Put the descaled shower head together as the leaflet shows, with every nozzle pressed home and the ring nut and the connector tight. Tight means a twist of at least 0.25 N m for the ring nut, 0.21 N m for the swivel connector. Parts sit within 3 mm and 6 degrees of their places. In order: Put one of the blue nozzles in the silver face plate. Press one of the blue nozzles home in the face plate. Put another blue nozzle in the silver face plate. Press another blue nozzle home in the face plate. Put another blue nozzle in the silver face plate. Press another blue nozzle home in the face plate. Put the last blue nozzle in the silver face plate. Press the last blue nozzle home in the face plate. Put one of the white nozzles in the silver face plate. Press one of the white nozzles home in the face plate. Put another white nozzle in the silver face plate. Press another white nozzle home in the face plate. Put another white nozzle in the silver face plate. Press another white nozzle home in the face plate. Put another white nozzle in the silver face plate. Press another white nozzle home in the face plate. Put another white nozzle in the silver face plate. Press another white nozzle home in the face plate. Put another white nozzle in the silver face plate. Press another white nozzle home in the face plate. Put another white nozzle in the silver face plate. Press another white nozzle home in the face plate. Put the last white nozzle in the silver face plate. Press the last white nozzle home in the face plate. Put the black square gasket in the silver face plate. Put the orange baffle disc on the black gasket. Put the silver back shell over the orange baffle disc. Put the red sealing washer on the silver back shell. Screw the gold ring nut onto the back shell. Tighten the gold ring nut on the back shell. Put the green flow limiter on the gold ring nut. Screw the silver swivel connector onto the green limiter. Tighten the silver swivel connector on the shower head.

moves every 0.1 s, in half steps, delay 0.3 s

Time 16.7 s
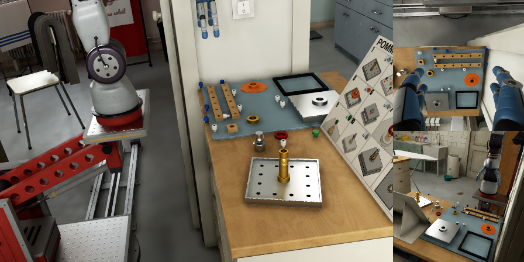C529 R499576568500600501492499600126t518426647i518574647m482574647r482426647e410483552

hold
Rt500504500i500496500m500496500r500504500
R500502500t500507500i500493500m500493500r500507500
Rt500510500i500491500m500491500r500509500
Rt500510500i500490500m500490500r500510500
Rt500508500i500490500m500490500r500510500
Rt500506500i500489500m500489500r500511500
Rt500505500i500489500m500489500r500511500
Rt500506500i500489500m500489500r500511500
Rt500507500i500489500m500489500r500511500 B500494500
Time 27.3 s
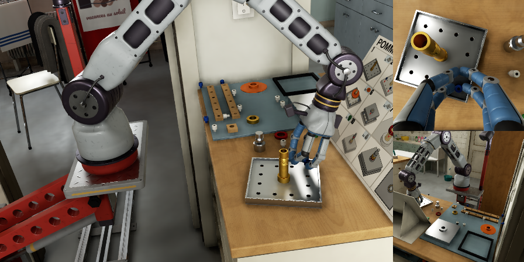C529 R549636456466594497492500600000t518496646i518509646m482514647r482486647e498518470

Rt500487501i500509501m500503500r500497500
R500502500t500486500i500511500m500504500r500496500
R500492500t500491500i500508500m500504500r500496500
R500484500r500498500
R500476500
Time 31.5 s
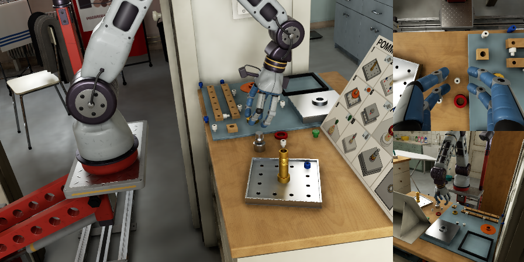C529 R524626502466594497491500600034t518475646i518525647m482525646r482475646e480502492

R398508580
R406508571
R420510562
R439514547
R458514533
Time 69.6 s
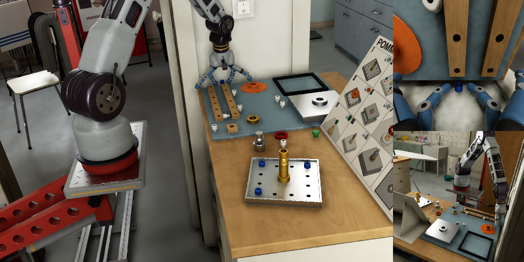C529 R507641606498598521400500490126t518399627i518602629m482524648r482477648e467513540

Rm500497500
Rm500497500r500503500
Rm500497500r500503500
Rm500497499r500503499
Rm500496499r500503499
Rr500503499
Rm500497500
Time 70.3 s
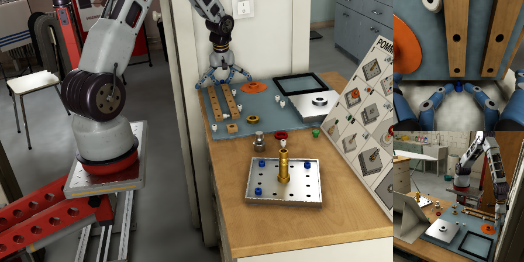C529 R507641606498598521400500490126t518399627i518602629m482517648r482483647e467513540

hold
Rm500497499r500502500
Rm500496499
hold
Rm500496499r500503500
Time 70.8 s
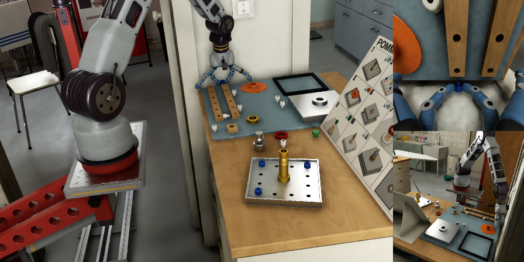C529 R507641606498598521400500490126t518399627i518602629m482515647r482485647e467513540

Rm500496498r500505499
Rm500495498r500507498
Rr500507497
Rm500495498r500507497
Rr500507497
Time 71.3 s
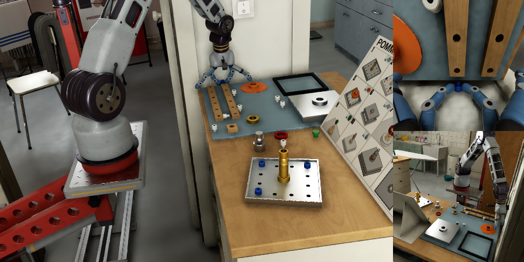C529 R507641606498598521400500490126t518399627i518602629m482513647r482485648e467513540

Rm500494498r500507497
hold
Rm500496500r500503500
Rm500495500r500505500
hold
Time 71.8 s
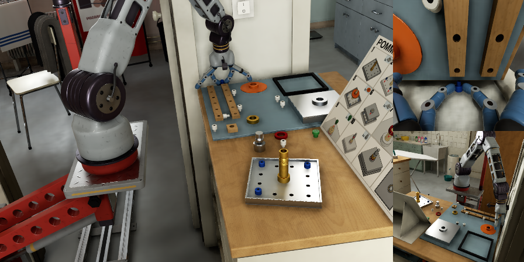C529 R507641606498598521400500490126t518399627i518602629m482514647r482486647e467513540

Rm500493498r500507498
Rm500492497r500508497
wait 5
R500498500
R500494500
R499490498
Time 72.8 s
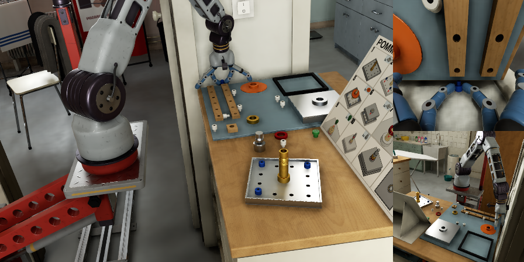C529 R507641606498598521400500490126t518399627i518602629m482514648r482486648e467513540

R501486497
R502482490
R502476483
R507462474498504501500
R515454463496510500500
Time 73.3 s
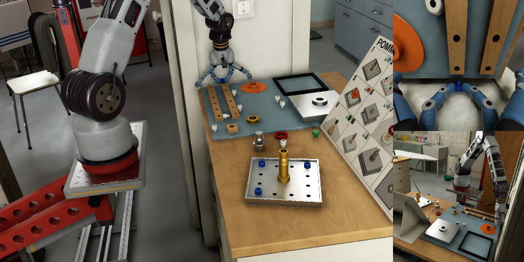C529 R507638605498598521400500490126t518399627i518602629m482514648r482486648e466511539

R525464431489528501500
R538478399482550500500
R545490387477566503500
R543496387474572507500
R543500392474576511500
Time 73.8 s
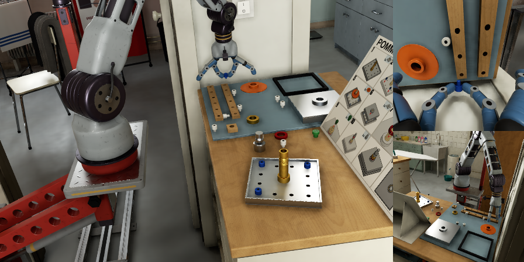C529 R512629592500599516400500505126t518399627i518602629m482514648r482486648e464505532

R544500394475578513500
R549502391477578516500
R552504387480574517500
R548514394486558516500
R541524406491542514500
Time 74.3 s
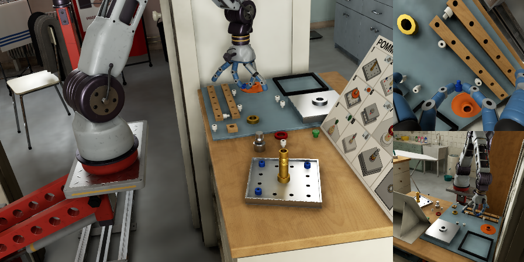C529 R523628562494600495426499567126t518399627i518602629m482514648r482486648e469504523

R529534438495522507500
R514540470
R504530491
R503516496
R500506500
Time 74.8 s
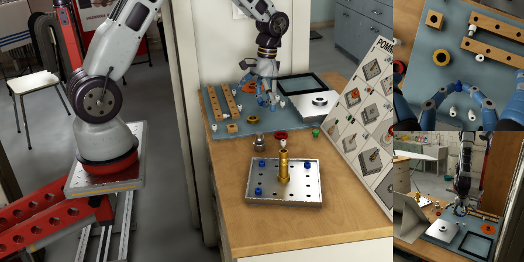C529 R534634539480598491458500591126t518399627i518602629m482514648r482486648e483509514

R500506500
hold
hold
hold
R500502500
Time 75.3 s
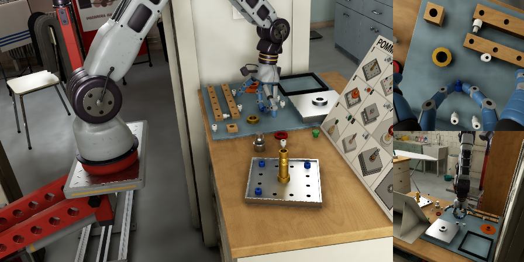C529 R534638539480598491458500591126t518399627i518602629m482514648r482486648e485511514

R500504500
R500504500
Rm500494498r500506498
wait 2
Rt500501501i500499501m500497499r500503499
Rt500507507i500492507m500513504r500487504
Rt500517514i500482513m500537505r500463505
Rt500523516i500476515m500554500r500449500
Rt500519512i500479512m500553497r500447496
Rm500539494
Rm500521494
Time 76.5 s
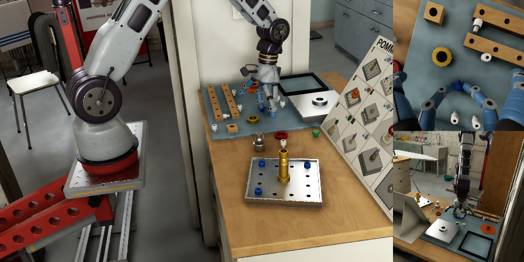C529 R534637539481598491458500591126t518407635i518595635m482521650r482479650e485511514

Rm500509497
Rm500502499
R500498500t500507500i500496500m500495500r500503500
R500492500t500510500i500493500m500491501r500507500
R500484500t500512500i500491500m500490500r500510500
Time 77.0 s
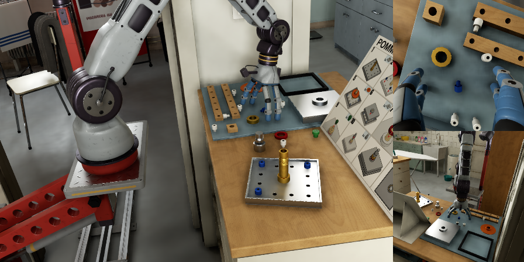C529 R534639539480598491458500591126t518426647i518574647m482575646r482427647e486512515

R500474500t500509500i500490500m500490500r500510500
R498472501500510500500t500507500i500490500m500490500r500510500
R499478503500524500500t500505500i500490500m500489500r500511500
R498486505501542497500t500504500i500490500m500489500r500511500
R497490508500562496500t500505500i500490500m500489500r500511500
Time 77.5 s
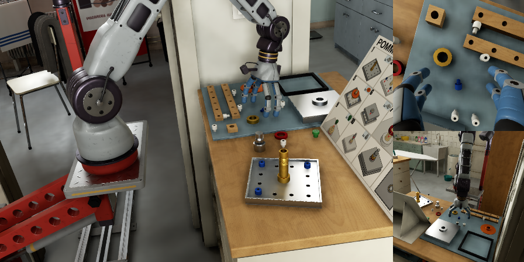C529 R534635539480598491458500591108t518439647i518563647m482563647r482437647e484510514

R497490508500574496500t500506500i500490500m500489500r500511500
R500490509500578496500t500507500i500489500m500489500r500511500
R501490511500580496500t500508500i500489500m500488500r500512500
R503494510500582496500t500508500i500489500m500488500r500512500
R505494509500582496500t500509500i500489500m500488500r500512500
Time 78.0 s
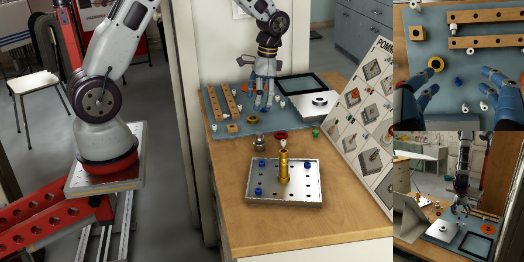C529 R533631540480598500501501600084t518448647i518548647m482547647r482454647e482507511

R506492508497580495500t500508500i500489500m500489500r500511500
R506492508495580496500t500509500i500494500m500495500r500505500
R508492507496580497500t500510500i500494500m500496500r500504500
R509494504496580497500t500511500
R511494503496582497500t500502499i500495499m500495499r500505499
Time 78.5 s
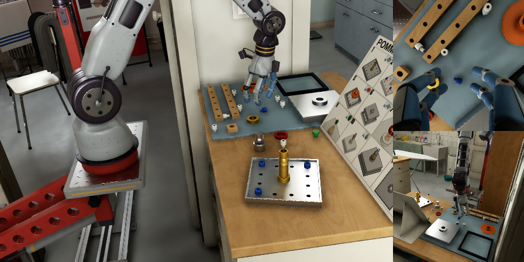C529 R535629543489599511569500572055t518461647i518532647m482529647r482471647e478504508

R511494503496582497500t500505498i500490497m500490497r500509497
R511496503496580500500t500503500i500499500m500499500r500499500
R512500501496580500500t500504500i500497500m500498500r500502500
R512504498496582500500t500501501i500504501m500505501r500495501
R512508496496582500500
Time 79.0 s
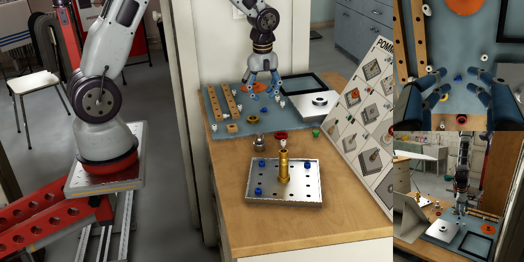C529 R538627545500599512600500505035t518472646i518523646m482522646r482478646e474501508

R512510496496580502500
R509510495496576502500
R508510494496568502500
R505510493498554501500
R503512494498538501500
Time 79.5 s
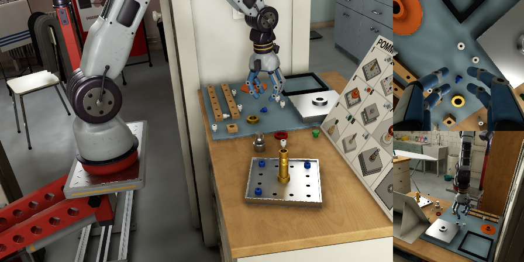C529 R541628544505600506577500436033t518475647i518524646m482524646r482475646e475502510

R501510497498522501500
hold
hold
hold
hold
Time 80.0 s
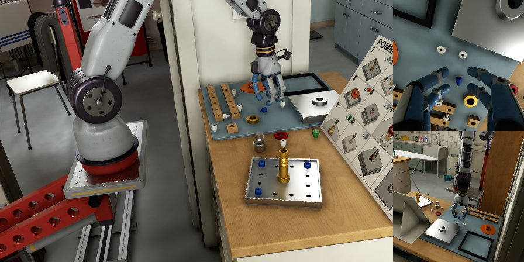C529 R542631542505600502542500409034t518475647i518525646m482525646r482475646e477504511

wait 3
R502520499t500504500i500497500m500497500r500503500
R503538501503500501500t500505500i500496500m500496500r500504500
R503538501
R502522499t500504499i500495499m500495499r500505499
R500514500t500501500i500499500m500500501r500500501
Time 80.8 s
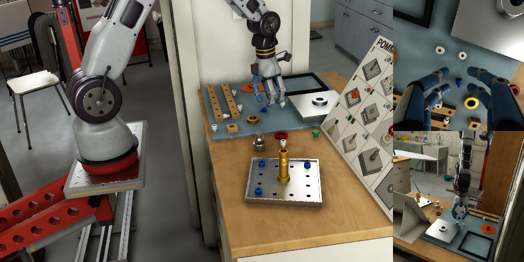C529 R542634542505600502542500409030t518477647i518523646m482524646r482476646e478505511

R500508500t500499500m500500501r500500501
hold
Rt500499500
Rr500501500
hold
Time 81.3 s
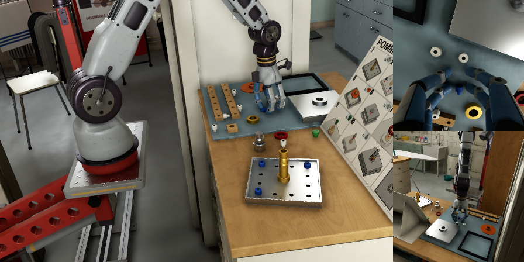C529 R543639543505600503542501409025t518479647i518520646m482521647r482479647e482508512

Rt500502500i500499500m500498500r500503500
Rt500505500i500496500m500494500r500506500
R500502500
Rt500505500i500496500m500494500r500506500
Rt500505500i500496500m500494500r500506500
Rt500505500i500496500m500494500r500506500
Rt500505500i500496500m500499499r500501499
Rt500505500i500495500
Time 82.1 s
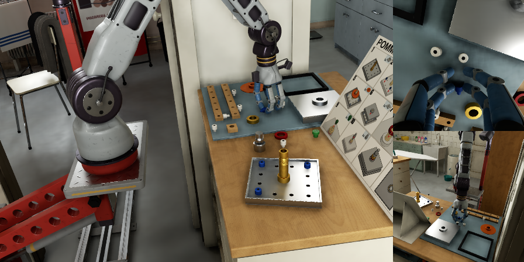C529 R543639542505600503542501409014t518486646i518516646m482515647r482485647e482508512

Rt500505500i500495500
Rt500505500i500495500
Ri500495500
Rt500501500i500499500
Rt500503498i500494497m500494498r500506498
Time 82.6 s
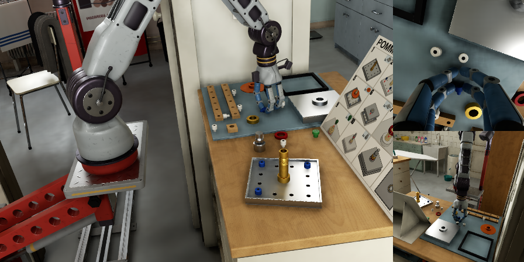C529 R543639542505600503542501409000t518494647i518509647m482515647r482486647e482508512

Ri500495497
Rm500495498r500505498
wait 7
R502478486
R502458465501500497500
R503450428504496491500
R505458401508490485500t500502499i500497499
R503462388511486478500
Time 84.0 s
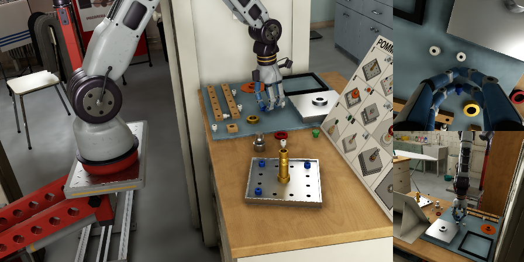C529 R543636540505600503542501409000t518495646i518508646m482514646r482486646e481507512

R501470389513484473500
R501476402514486475500
R501480420514486479500
R501484432512486480500
R500484435512488480500
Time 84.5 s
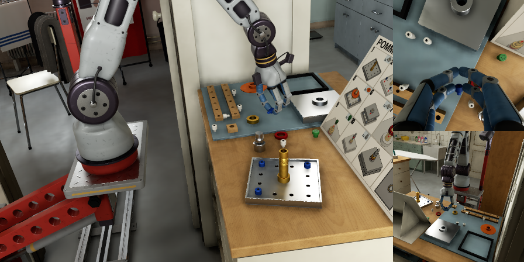C529 R544626514522596514551501414000t518495646i518508646m482514646r482486646e469496495

R500486435513488482500
R500486435515488481500
R502484434514486479500
R502482429516486478500
R501480407523482475500
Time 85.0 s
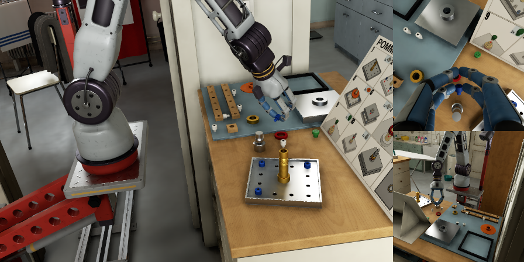C529 R545621496536589529560501420000t518495646i518508646m482514646r482486646e463492482

R503476384531478468500
R503474372534476466500
R504474369533476469500
R504476369533478472500t500503499i500496498
R505484371532480474500
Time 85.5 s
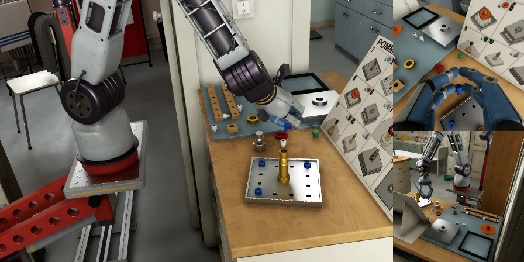C529 R546615471549569553572501431000t518495646i518508646m482514646r482486646e464494465

R506510377530482480500
R505540389527484483500t500502499
R504570426519488488500
R501586463510492493500
R501578488505496497500
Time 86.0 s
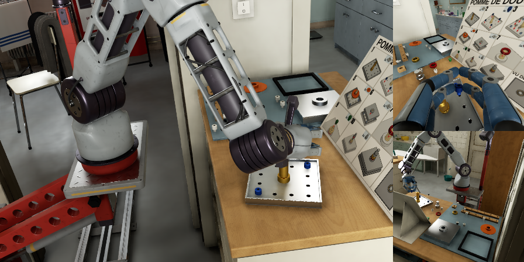C529 R547612438550539577584500445000t518495646i518508646m482514646r482486646e472511434

R499558498i500497499
R501530502
R501510502
hold
hold
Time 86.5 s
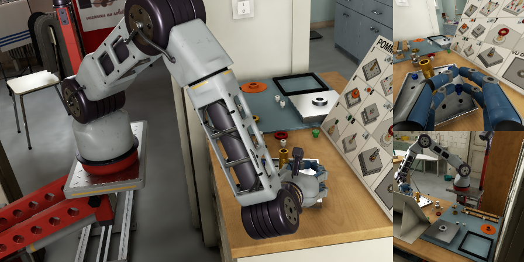C529 R548629430548530582586500450000t518495646i518508646m482514646r482486646e480532418

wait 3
R502508495
R502516490t500503499i500496499
R500516491
R498512496
R500510500i500496498
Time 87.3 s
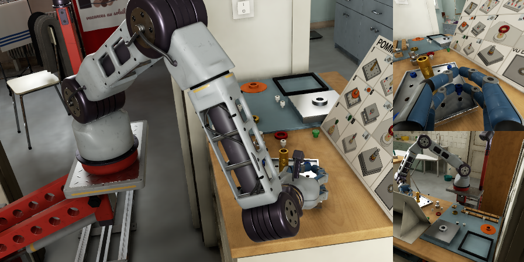C529 R548631430548531582586500450000t518495646i518508646m482514646r482486646e481533417

R500506500
R499504498
R497502495t500502499
R496500493
R496500493
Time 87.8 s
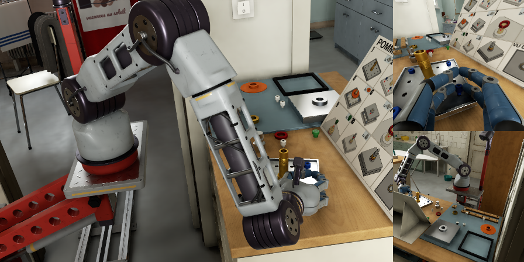C529 R548633429548530582586500450000t518495646i518508646m482514646r482486646e482536416

R497502495
R498502496
R499504498
R500506500
hold
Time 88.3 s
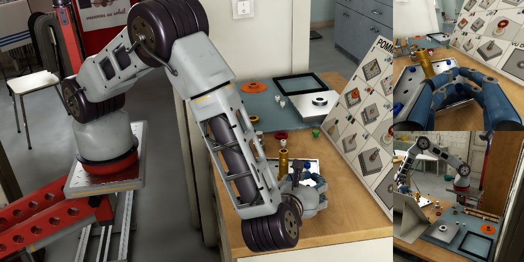C529 R547634427548530582586500450000t518495646i518508646m482514646r482486646e481536415

hold
hold
R501502502t500501499i500498499m500496499r500504499
Rt500495500i500503500m500499500r500501500
Rt500489500i500509500m500503500r500497500
R499500503t500488500i500511500m500504500r500496500
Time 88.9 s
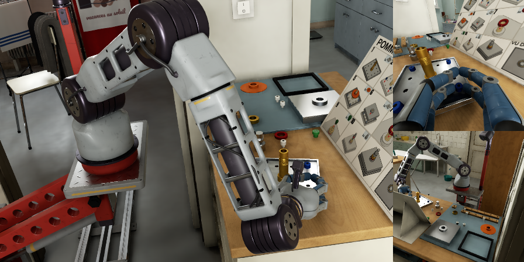C529 R547634427548530582586500450000t518495646i518508646m482514646r482486646e481537415

R499494503m500504500r500496500
R500486500
R502476499
R503472501
R501480502
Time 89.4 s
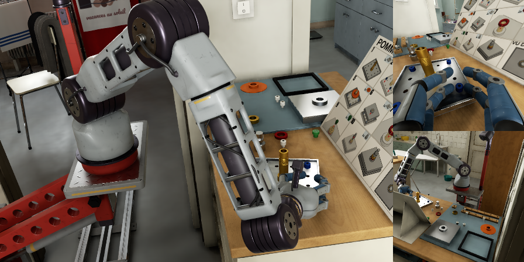C529 R547634428548531582586500450019t518482646i518517646m482518646r482483646e481536415

R500494500i500499500
Rm500499500
hold
Rt500501500r500501500
Rt500504500i500496500m500496500r500505500
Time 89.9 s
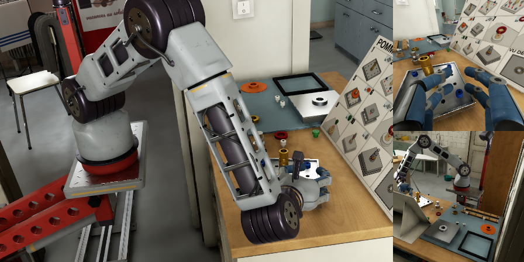C529 R547629428548531582586500450021t518481646i518519646m482519646r482481646e480533416

R502500499m500496500
Rt500504500m500496500r500505500
Rt500504500i500496500m500496500r500505500
Rt500504500m500496500r500505500
Rt500504500i500496500m500496500r500505500
Rt500504500i500496500m500495500r500505500
Rt500504500i500496500m500495500r500505500
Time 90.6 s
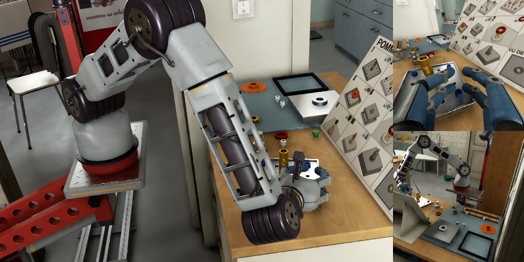C529 R548629428548530582586500450011t518487646i518514646m482514646r482487647e480533416

Rt500504500i500496500m500495500r500504500
Rt500504500i500496500m500495500r500503500
Ri500496501m500496500
Rt500502499i500496499m500495498r500506498
Rt500504498i500494497m500493497r500508497
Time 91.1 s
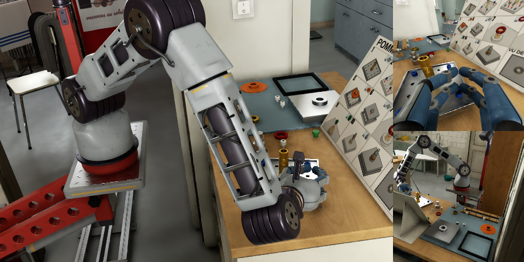C529 R548629428548530582586500450000t518493646i518508646m482508647r482494647e480533416

R500502500i500494497
Rm500493497
R500504500r500507497
R500506500
R500510500
R500512500i500495498m500494497
R500516500r500506497
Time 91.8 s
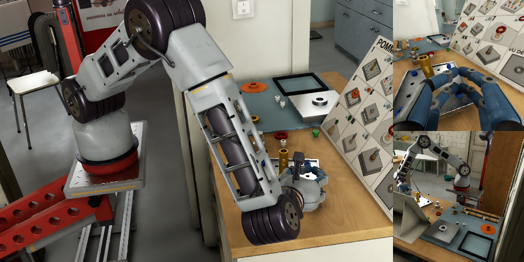C529 R547630428548531582586500450000t518494646i518507647m482506647r482494647e480533416

R500518500
R501520502
R501516502
Rt500503499i500496498m500495498
R498512501
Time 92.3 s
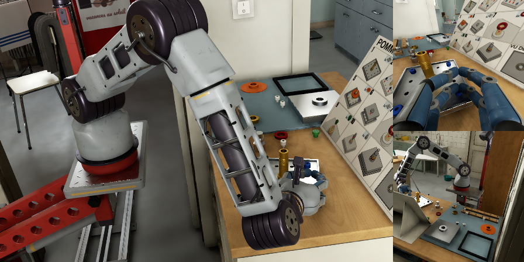C529 R548632428548530582586500450000t518494646i518507647m482506647r482494647e481536415

Rr500506498
Rm500496498r500505498
R500502500t500497499i500501499m500502499r500499499
R500488500t500487500i500512500m500513500r500487500
R498464501t500481500i500518500m500520500r500480500
R497438504498498501500i500516501
R494414519495484503500t500492500
